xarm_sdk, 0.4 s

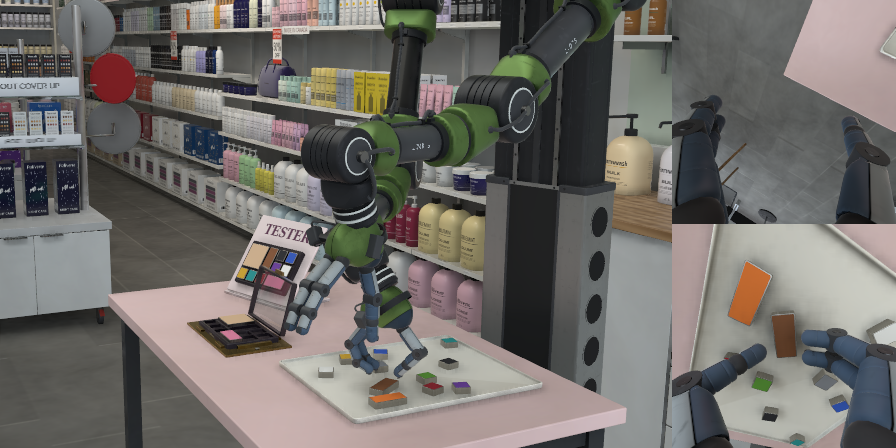R 476 75 893, 0 0 -100, 25 -97 1, 34, tips 0 -26 129, 12 25 131, -12 25 130. L 736 220 1065, 30 0 -95, -95 0 -30, 126, tips 0 75 145, 12 -74 147, -12 -74 147. Base. Camera 1583 1071 1439, -69 -70 -19, -71 70 1
right.set_servo_cartesian([476.1, 75.4, 893.1, 179.7, -0.2, 14.4])
right.set_gripper_position(229)
right.move_thumb(0.0, -25.9, 129.4)
right.move_index(11.5, 25.0, 130.6)
right.move_middle(-11.5, 25.3, 130.3)
left.set_servo_cartesian([735.7, 220.4, 1065.0, -162.6, 0.1, -90.0])
left.set_gripper_position(850)
left.move_thumb(0.0, 75.2, 145.4)
left.move_index(11.5, -74.1, 146.5)
left.move_middle(-11.5, -74.1, 146.5)
base.move(0.0, 0.0, 0.0)

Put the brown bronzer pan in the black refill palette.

right.set_servo_cartesian([476.0, 74.5, 888.3, 179.8, -0.2, 14.4])
right.move_thumb(0.0, -26.2, 129.5)
right.move_index(11.5, 24.7, 130.4)
right.move_middle(-11.5, 25.4, 130.2)
left.set_servo_cartesian([735.9, 220.8, 1064.9, -162.6, 0.1, -90.0])
base.move(0.1, -0.1, 0.0)
